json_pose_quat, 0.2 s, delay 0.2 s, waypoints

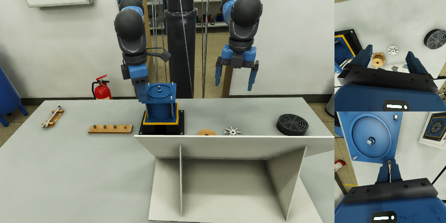R 513 -134 164, 0 0 -100, 96 29 0, 10. L 459 171 169, 0 0 -100, 34 94 0, 94. Camera 1042 -4 525, -78 -7 -63, -5 100 -6
{"right": {"position": [0.513, -0.134, 0.164], "rotation": [0.002, -0.597, -0.802, 0.001], "gripper": 0.010}, "left": {"position": [0.459, 0.171, 0.169], "rotation": [0.000, -0.171, -0.985, 0.000], "gripper": 0.094}}

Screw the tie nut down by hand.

{"right": {"position": [0.509, -0.134, 0.164], "rotation": [0.001, -0.734, -0.679, 0.000], "gripper": 0.008}, "left": {"rotation": [-0.001, -0.170, -0.985, 0.001]}}
